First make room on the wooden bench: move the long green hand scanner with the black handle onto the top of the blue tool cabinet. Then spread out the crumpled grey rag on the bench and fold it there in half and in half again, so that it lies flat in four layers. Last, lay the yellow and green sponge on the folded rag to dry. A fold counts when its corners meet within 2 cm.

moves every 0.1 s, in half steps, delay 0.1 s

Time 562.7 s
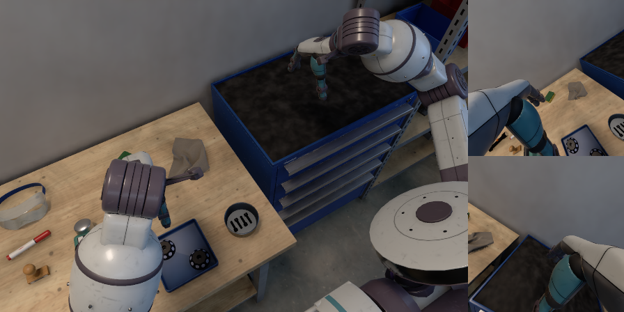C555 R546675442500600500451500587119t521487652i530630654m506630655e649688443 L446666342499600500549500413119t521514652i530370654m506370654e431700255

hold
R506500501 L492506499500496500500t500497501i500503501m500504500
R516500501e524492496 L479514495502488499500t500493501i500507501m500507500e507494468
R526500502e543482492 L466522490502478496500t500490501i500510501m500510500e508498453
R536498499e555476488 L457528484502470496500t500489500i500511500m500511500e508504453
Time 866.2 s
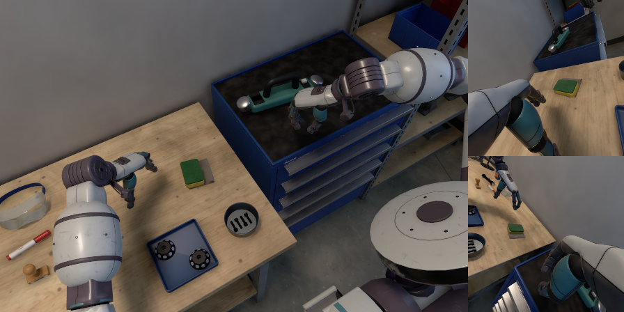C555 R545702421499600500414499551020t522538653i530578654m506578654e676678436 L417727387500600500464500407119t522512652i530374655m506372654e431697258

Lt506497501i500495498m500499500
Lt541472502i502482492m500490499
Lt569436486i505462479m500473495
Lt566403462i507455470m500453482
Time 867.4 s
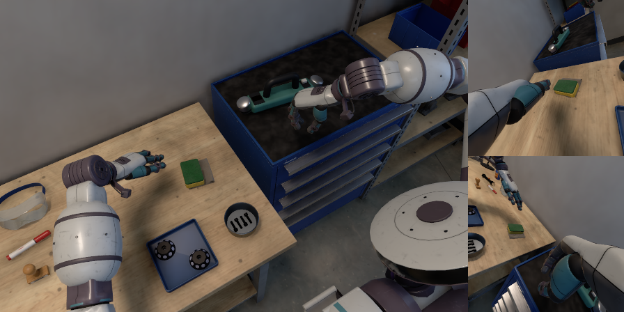C555 R545702421499600500414500551020t522538653i530578654m506578654e676678436 L417727387500600500464500407000t567386608i539348642m506410648e431697258

Lt478516509i501513506m501541438
Lt486509504i501503501
Lt496504501i501500499m500501492
Li500501499m500499493
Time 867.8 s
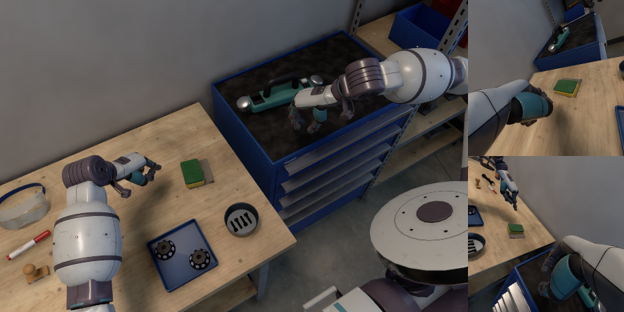C555 R545702421499600500414500551020t522538653i530578654m506578654e676678436 L417727387500600500464500407000t545403617i540366652m507451586e431697258

R486502498500504500500t500496500i500504500m500504500 L500502503500504500500t500501500i500498498
R464504494500508500500t500493500i500508500m500508500 L498506504502508499500t500501500i500497497
R434508490500514500500t500490500i500511500m500510500 L496510505503514498500
R410510487500520500500t500489500i500511500m500511500e400470511 L495514506504520495500t499500500
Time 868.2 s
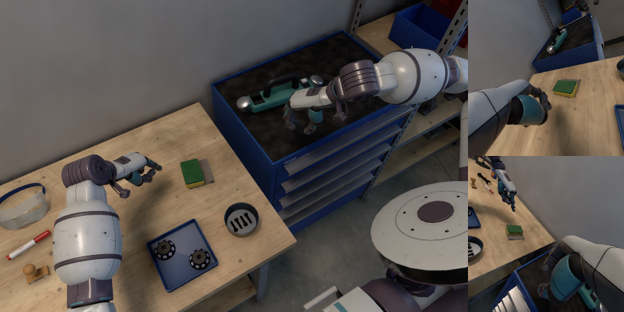C555 R537703420499600500417500556033t521532653i530585654m506585654e668676438 L417728387501600501459502409000t545404617i540366651m507450581e431697259

R398512484500524500500t500488500i500511500m500511500e387462506 L494518509504524495500
R394512482500526500500t500488500i500511500m500511500e376466502 L494518509504526495500
R392514483503526500500t500488500i500511500m500511500e374468495 L495516511504528495500
R394518484503526500500t500488500i500511500m500511500e378474490 L495516511504528495500
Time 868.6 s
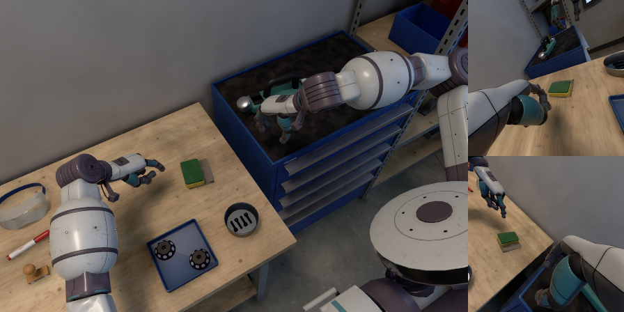C555 R515706416500600499429500571061t521517653i530599654m506599654e642669438 L417731390505600504442506419000t544404617i540364649m507450580e430699265

R398524487501524502500t500488500i500511500m500511500e385482486 L495518511504526495500
R403530488501522502500t500488500i500511500m500511500 L495518511504526495500
R407534490501520502500t500489500i500511500m500511500 L495516511504526495500
R411540492501520502500t500489500i500511500m500512500 L497516510504528495500
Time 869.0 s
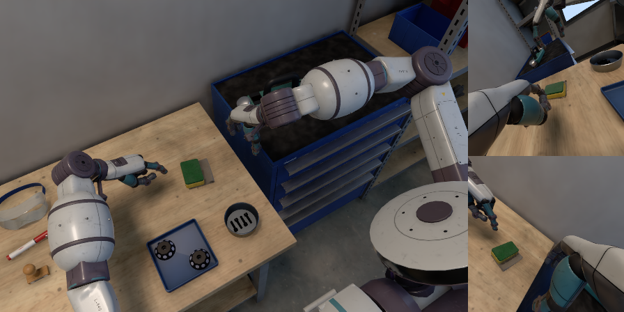C555 R494712414500600499442501582089t521503653i530613655m506613654e617666435 L416735392510599506427512433000t544404617i540364649m507450580e430700273

R412544493501520502500t500489500i500510500m500512500 L495516511505528497500
R412546493501518502500t500489499i500511500m500511500 L495518511505526497500
R412546493501518502500 L495518511502526496500e503500547
R415546494503518500500 L495516511502528496500
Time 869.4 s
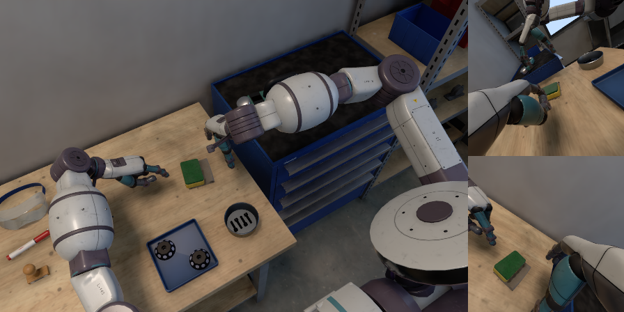C555 R475721412500600499455501589116t521490653i530627654m505626654e596669429 L415738394515599507415517450000t544404617i540364649m507450580e430702282

R415546494503518500500 L498514511504526495500
R417544493501520502500 L497516510502524496500
R426538496501518502500 L496512508502518499500
R444530498501512502500 L500508507502514499500
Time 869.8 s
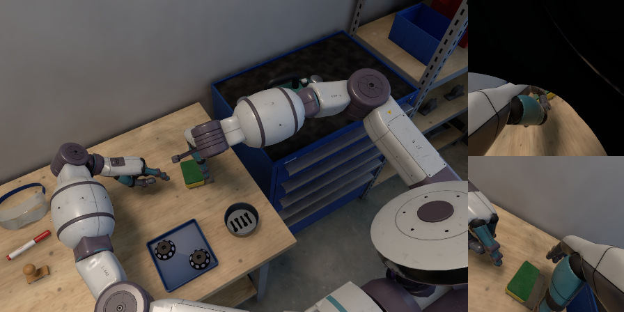C555 R457731411501600499467501595117t521489652i530626655m505627654e577674420 L414741396519598507408520466000t544404617i540364649m507450580e431704292

R467516499502506503500
R487506499 L501500502500504500500
hold
L500500500
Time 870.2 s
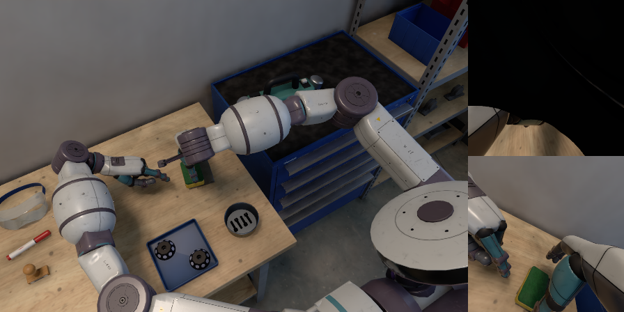C555 R453733411499600500470500595117t521489652i530626655m505627654e573676418 L414742397520598507407521470000t544404617i540364649m507450580e431704295

hold
hold
R497520500
R494540499e492536506
R494548499e491556511 Le500496497
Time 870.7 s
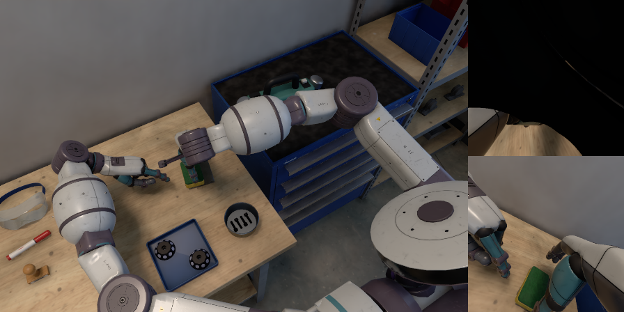C555 R452736411499600500470500595117t521489652i530626655m505627654e572679419 L414742396520598507407521470000t544404617i540364649m507450580e431705295

R496544501e494544509
R497536502e493526505
R499532498
R499528498
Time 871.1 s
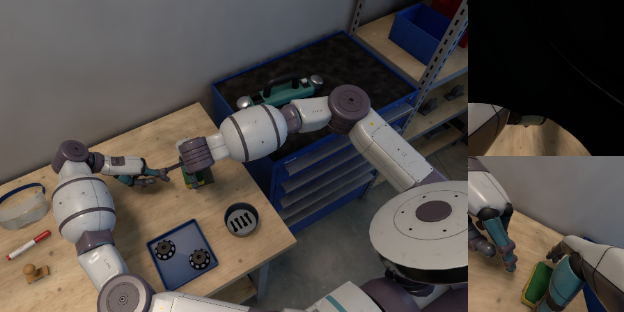C555 R451745411499600500470500595117t521489652i530626655m505627654e571687420 L414742397520598507407521470000t544404617i540364649m507450580e431704295

R500528500
R500518500
hold
hold
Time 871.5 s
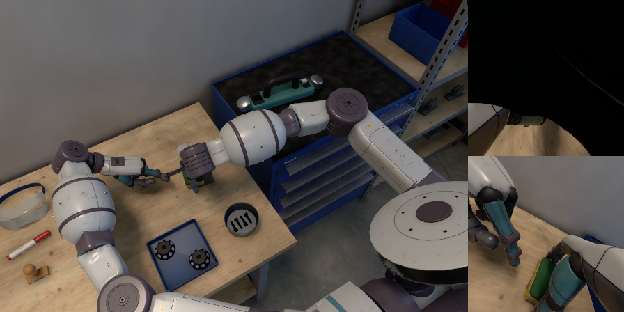C555 R451749411499600500470500595117t521489652i530626655m505627654e571688420 L414742397520598507407521470000t544404617i540364649m507450580e431704295

hold
hold
Rt503512501i501505498m500485500
hold
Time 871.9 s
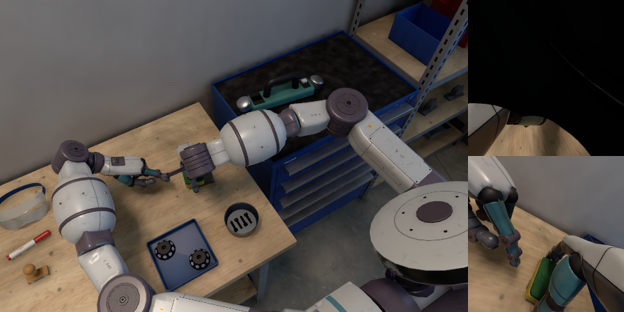C555 R451749411499600500470500595114t522491653i530627655m505624655e571688420 L414742397520598507407521470000t544404617i540364649m507450580e431704295

Ri500506498
Ri500506498
hold
Ri500501500
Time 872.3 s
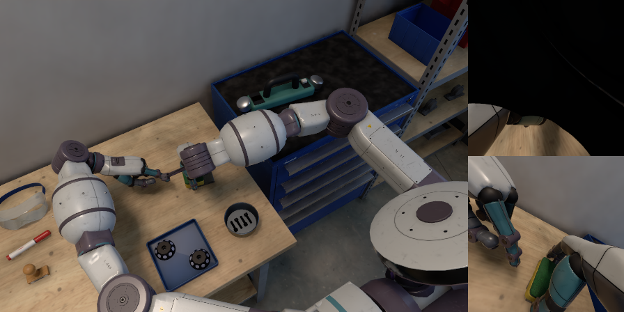C555 R451749411499600500470500595102t524500653i530632653m505613654e571688420 L414742397520598507407521470000t544404617i540364649m507450580e431704295

hold
Ri500498500
Ri500497501
Ri500496501
Ri500494501
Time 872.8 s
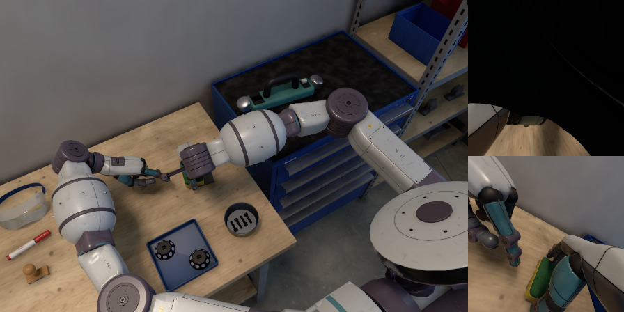C555 R451749411499600500470500595100t524500653i530629654m505613654e571688420 L414742397520598507407521470000t544404617i540364649m507450580e431704295

Ri500496501
Ri500495501
R500492500i500494501
R500484500i500496500
R500478500i500497500
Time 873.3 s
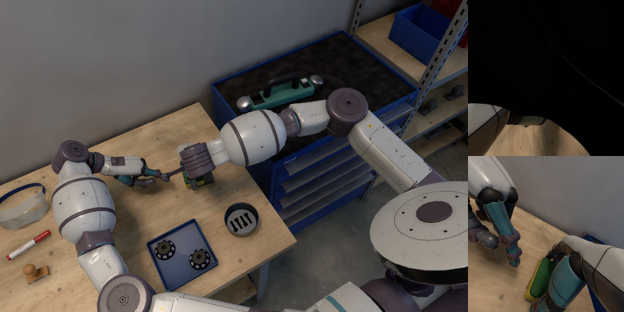C555 R451748411499600500470500595096t524500653i530620655m505613654e571687420 L414742397520598507407521470000t544404617i540364649m507450580e431704295

R500480500i500496500
R500488500i500495500
Ri500495500
Ri500496499
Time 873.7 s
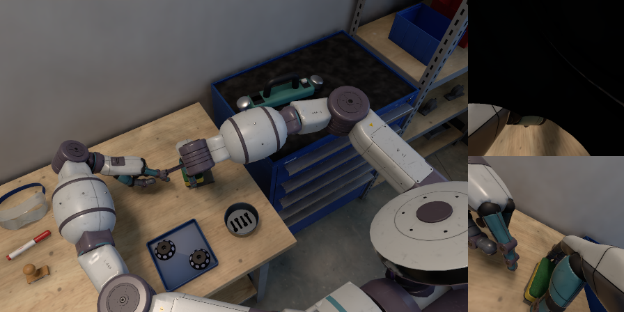C555 R451745411499600500470500595094t524500653i530615655m505613654e571686420 L414742397520598507407521470000t544404617i540364649m507450580e431704295

hold
Ri500498500
hold
R504500499503500500500 L507506503
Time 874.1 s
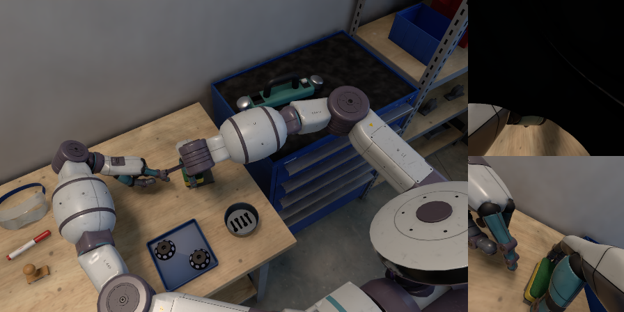C555 R451745411499600500470500595092t524500653i530612654m505613654e571686420 L414742397520598507407521470000t544404617i540364649m507450580e431704295

R512500496508498501500 L521516505
R515500494511498505500 L531524505
R514500495510500503500e506506508 L535528507
R508504497506500501500e502520506 L532526507
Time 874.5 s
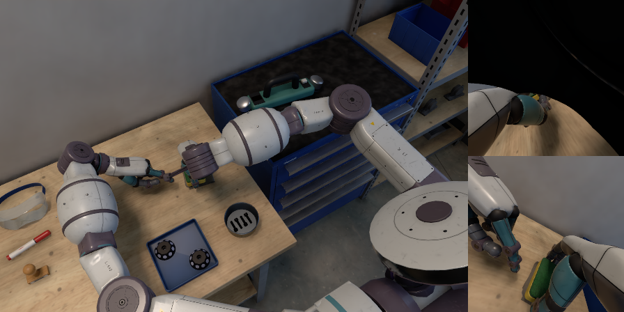C555 R454744410497600506469493595092t524500653i530612655m505612654e573685421 L419746398519598507407521470000t544404617i540364649m507450580e431706292

R502512499503500500500e499528506 L525522507
R500512500e498524504 L518516505
R502514499 L514514502
R500512500 L511514502
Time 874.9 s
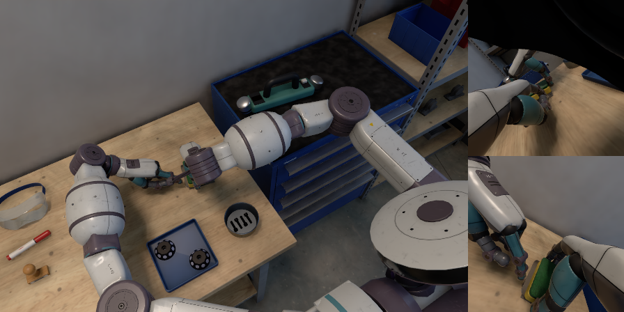C555 R454747410497600508469491595092t524500653i530612655m505612654e573690422 L424750399520598507407521470000t544404617i540364649m507450580e430707291

R500510500 L508512504
R500510500 L507510503
R500504500
hold
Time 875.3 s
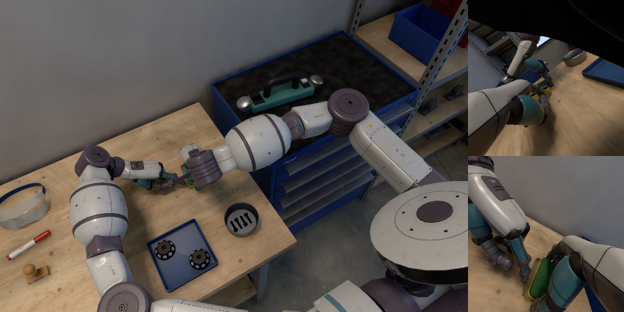C555 R454749410497600508469491595092t524500653i530612655m505612654e573691422 L426752400520598507407521470000t544404617i540364649m507450580e430708291

hold
hold
R500502500 L500502500
L501506502
R500504500 L501510502
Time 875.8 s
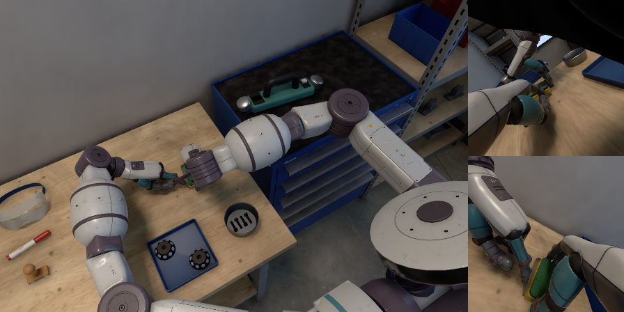C555 R454749410497600508469491595092t524500653i530612655m505612654e573691422 L426753400520598507407521470000t544404617i540364649m507450580e430708291

L501510502
L500506500
L500504500
L502504499
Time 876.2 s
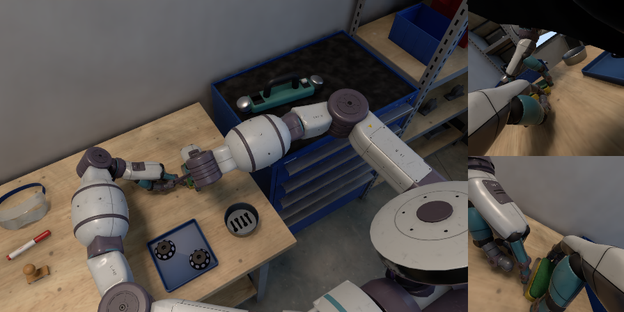C555 R454749410497600508469491595092t524500653i530612655m505612654e573691422 L426754400520598507407521470000t544404617i540364649m507450580e430709291

L502506499
L500506500
L498506501
L500504500
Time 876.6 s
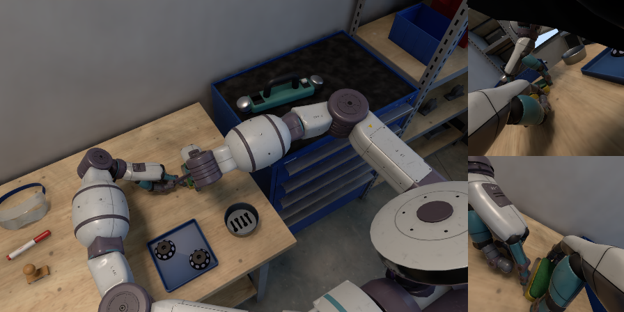C555 R454749410497600508469491595092t524500653i530612655m505612654e573691422 L426756400520598507407521470000t544404617i540364649m507450580e430710291

L500504500
L500504500
L500504500
L500506500
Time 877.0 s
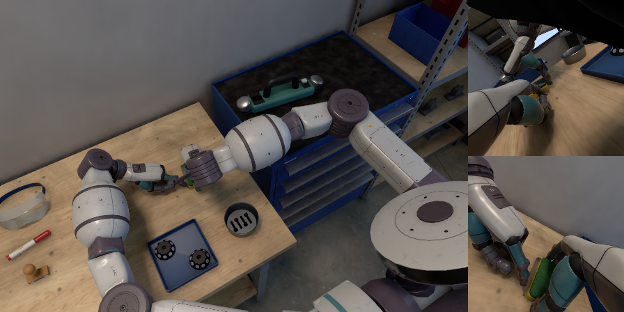C555 R454749410497600508469491595092t524500653i530612655m505612654e573691422 L426756400520598507407521470000t544404617i540363649m507450580e430710291

Li500501501
L500500500
hold
Li500502501
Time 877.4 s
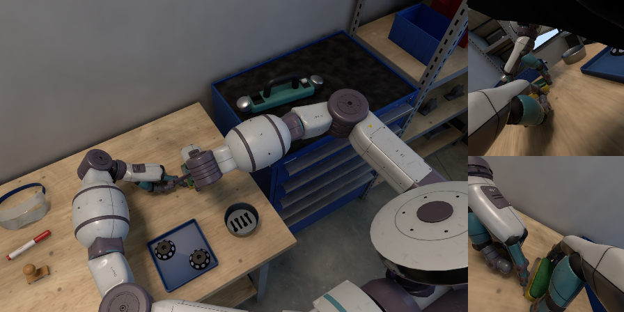C555 R454749410497600508469491595092t524500653i530612655m505612654e573691422 L426756400520598507407522470000t544404617i540363649m507450580e430710291

Li500502501
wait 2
Li501502500
Li501501500
L502504499i501502500
L503502498
L505502497
L505502497i500502501
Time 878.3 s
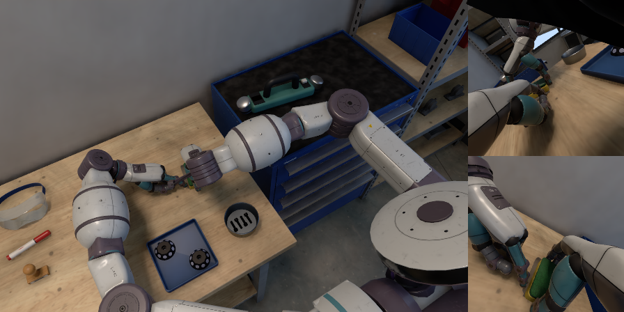C555 R454749410497600508469491595092t524500653i530612655m505612654e573691422 L427756399520598507407522470000t544404617i541364649m507450580e430710290

L502502496
L503502498
L503502498
Li500502501
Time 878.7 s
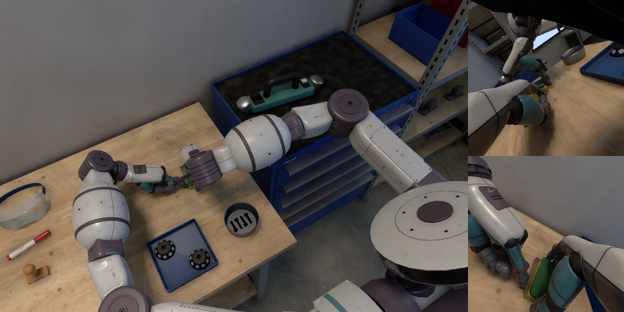C555 R454749410497600508469491595092t524500653i530612655m505612654e573691422 L427756399520598507407522470000t544404617i540364650m507450580e430710289

hold
L501502502498500501500
hold
hold
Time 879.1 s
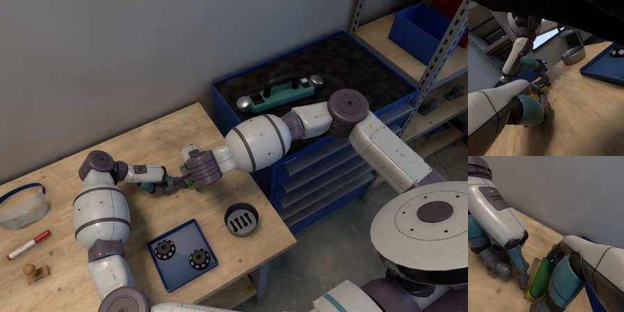C555 R454749410497600508469491595092t524500653i530612655m505612654e573691422 L427756398520598507407521470000t544404617i540364650m507450580e430710289

R500492500503498500500 L500496500
R500484500 L498488501
R500480503503496500500 L491484501
R499482506504496502500 L484486502i500499499
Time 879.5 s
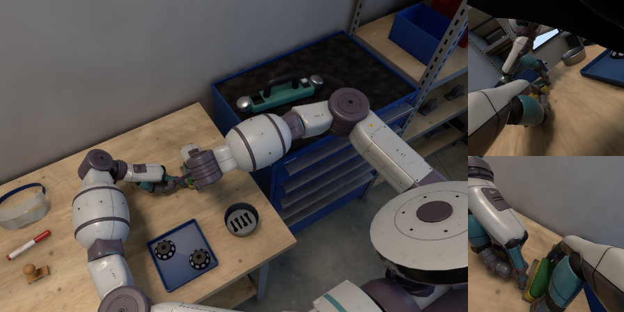C555 R454746410496599510467490594092t524500653i530612655m505612654e573690422 L427754398520598507407521470000t544404617i540365650m507450580e430710289

R496488512504496502500 L480488502
R495492513503498500500 L478492503
R495496511503498500500 L487496502i500499500
L494500499
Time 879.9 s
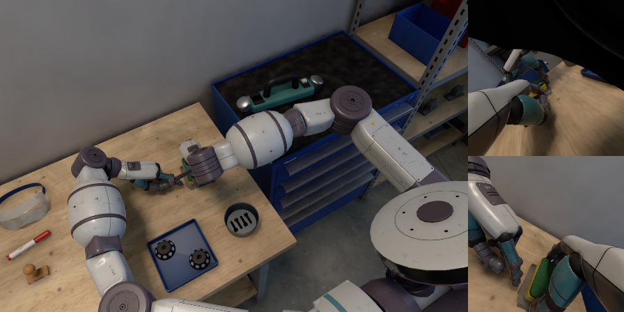C555 R453744412495599512466487593092t524500653i530612655m505612654e574688422 L423752399520598506407521470000t544404617i540364649m507450580e431709292

hold
hold
hold
R502506506 L503502500
R505510511 L507502500
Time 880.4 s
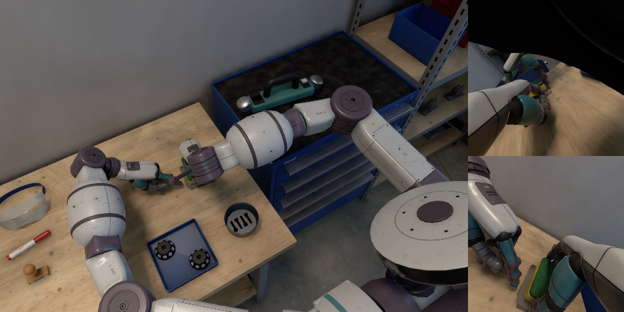C555 R453744413495599512465487593092t524500653i530612655m505612654e574688423 L423752399520598506407521470000t544404617i540364650m507450580e431709292

R504512509 L509502499
R503510505 L510502498
R501510502 L508504497
R500510500 L508504497
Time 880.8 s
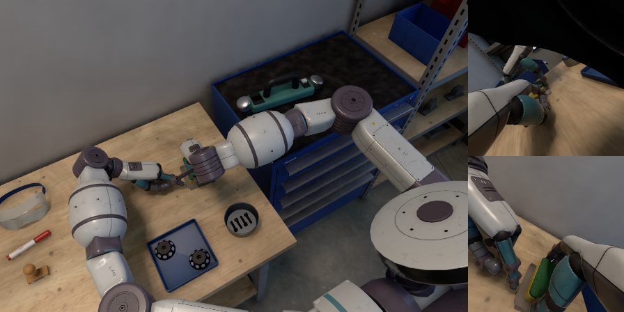C555 R454747414495599512465487593092t524500653i530612655m505612654e575690424 L425753399520598506407521470000t544404617i540364650m507450580e430710290

R499510498 L509504499
R500508500 L509502499
R500506500
L503500500
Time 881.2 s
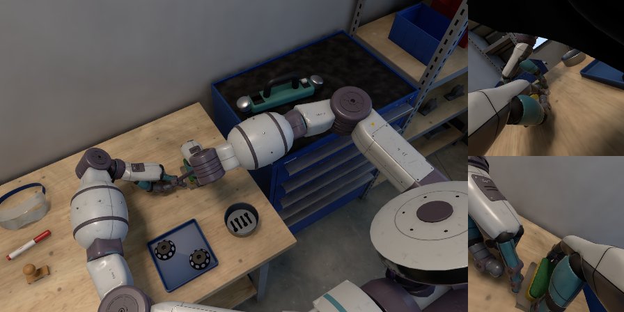C555 R454749414495599512465487593092t524500653i530612655m505612654e575691424 L426754398520598506407521470000t544404617i540364650m507450580e430710289

hold
hold
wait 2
R500502500
R500504500
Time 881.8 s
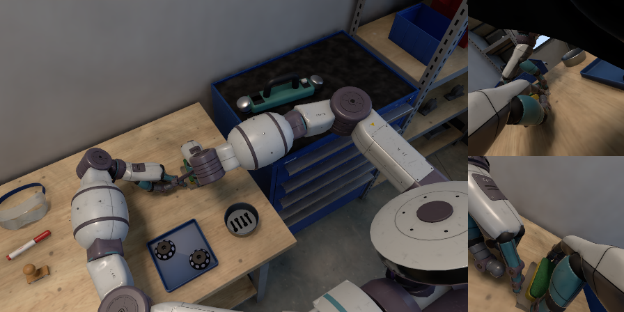C555 R454749414495599512465487593092t524500653i530612655m505612654e575691424 L427754398520598506407521470000t544404617i540364650m507450580e430710289

hold
R500504500
hold
hold
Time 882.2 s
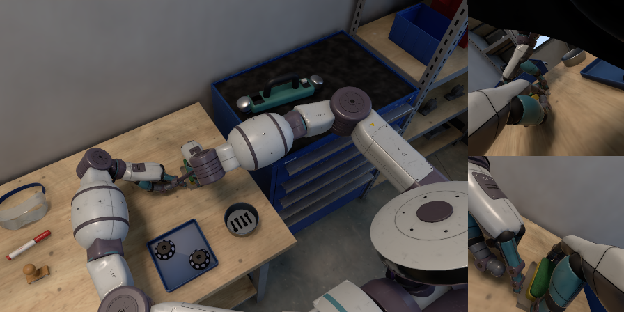C555 R454750414495599512465487593092t524500653i530612655m505612654e575691424 L427754398520598506407521470000t544404617i540364650m507450580e430710289

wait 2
R498502501
hold
R500504500
hold
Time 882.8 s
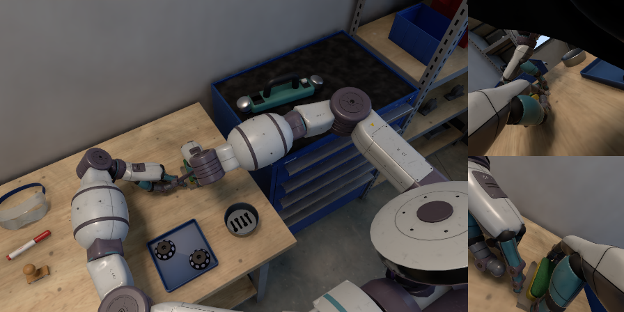C555 R454750414495599512465487593092t524500653i530612655m505612654e575691424 L427754398520598506407521470000t544404617i540364650m507450580e430710289

hold
R498504501
hold
hold
hold
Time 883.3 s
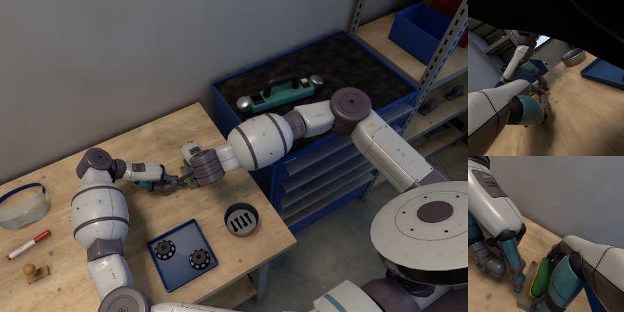C555 R454750414495599512465487593092t524500653i530612655m505612654e575691424 L427754398520598506407521470000t544404617i540364650m507450580e430710289

R501504502
hold
R500504500
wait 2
L499504498
L499506498
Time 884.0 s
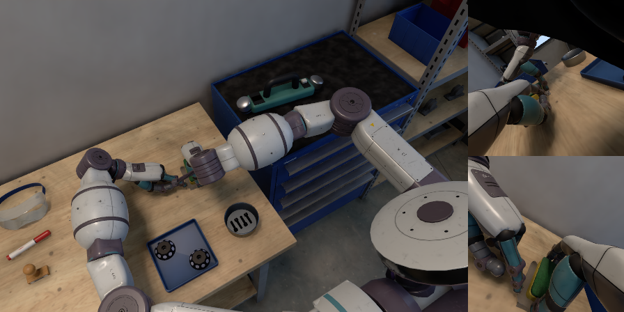C555 R454750414495599512465487593092t524500653i530612655m505612654e575691424 L427754398520598506407521470000t544404617i540364650m507450580e430710289

L497508500
L498508501e500496503
L500506500
hold
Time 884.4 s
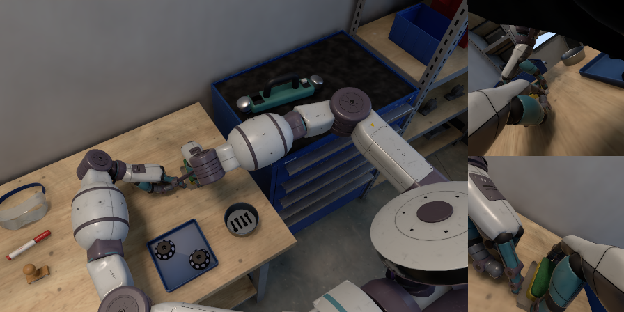C555 R454750414495599512465487593092t524500653i530612655m505612654e575691424 L426755398520598506407521470000t544404617i540364650m507450580e430710289

hold
hold
R500506500
hold
R500504500
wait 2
L500504503
L500506503
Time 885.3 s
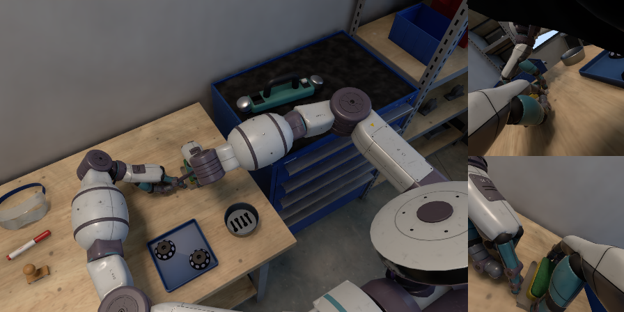C555 R454750414495599512465487593092t524500653i530612655m505612654e575691424 L426755398520598506407521470000t544404617i540364650m507450580e430710289

L500506503
L501504502
L501504502
hold
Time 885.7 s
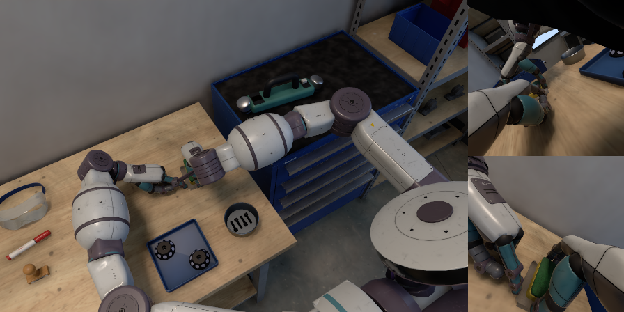C555 R454750414495599512465487593092t524500653i530612655m505612654e575691424 L427756398520598506407521470000t544404617i540364650m507450580e430710289

L500504500
R498506501
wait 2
R500504500
hold
Li499501500
hold
